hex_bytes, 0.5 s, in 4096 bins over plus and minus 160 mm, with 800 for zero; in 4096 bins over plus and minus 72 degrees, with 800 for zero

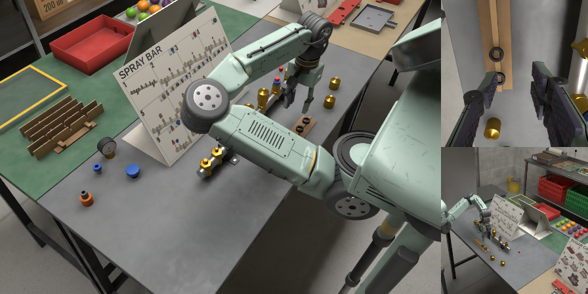R 231 736 829, 0 100 0, -80 -1 60, 42. Base. Camera 830, 0 75 67, 100 0 0

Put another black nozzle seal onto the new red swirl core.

8BC6E5A427FF7FD7DDA73800800800
